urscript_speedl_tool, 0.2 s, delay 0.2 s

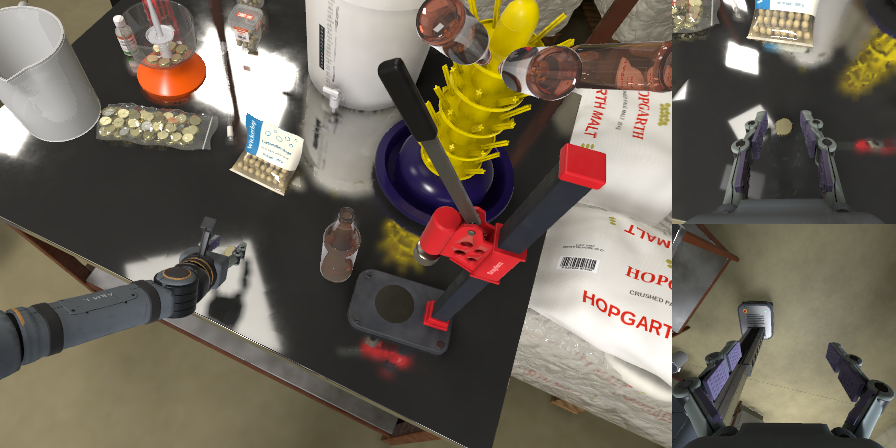R 246 341 -544, 0 100 0, 35 0 -94, 106. L -160 850 385, 18 71 68, 97 0 -25, 45. Camera 896, 7 88 46, 100 -7 0

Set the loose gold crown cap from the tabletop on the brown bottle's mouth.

speedl(in_tool([0.000, 0.000, 0.000, 0.00, 0.00, 0.00]), a=5) # right
rq_move(0) # right
speedl(in_tool([0.000, 0.000, 0.002, 0.00, 0.00, 0.00]), a=5) # left
rq_move(148) # left
